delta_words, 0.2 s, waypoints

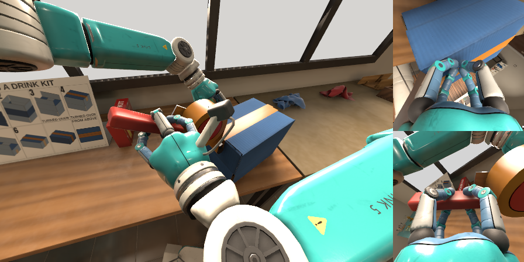R -69 165 186, -52 6 85, 15 99 2, 25, tips 0 -19 122, 20 0 122, 0 20 123, -21 0 123. L 83 263 355, 63 76 -16, 35 -9 93, 6, tips 0 10 123, 9 0 123, 0 -10 123, -9 0 123. Base. Head 6 44. Camera 468, 0 69 72, 100 0 0

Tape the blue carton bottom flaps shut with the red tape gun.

R right 3 down 1 away 4 tipaway 1 tipright 2 close 15t500530479i461500470m500460467r540500469 L left 2 down 7 near 1 tipaway 0 close 1t500500500i523500506m500500499r500500499 B500500500
